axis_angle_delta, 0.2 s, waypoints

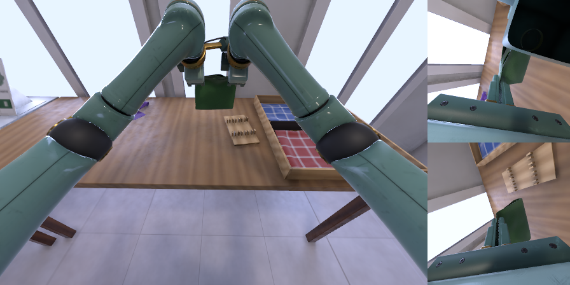R 719 -61 283, 74 3 -67, -67 4 -74, 3. L 719 48 284, 74 -4 -67, -67 -3 -74, 3. Base. Head 0 42. Camera 221 1 447, 74 0 -67, 0 -100 0

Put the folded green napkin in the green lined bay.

right position: 0.0 -0.1 0.0; rotation: 0.37 -0.83 0.42 0.2; gripper: 0.0
left position: -0.1 -0.1 0.1; rotation: -0.21 -0.52 -0.83 0.1; gripper: 0.0
base: 4.8 -11.2 0.0
head: 0.1 0.0
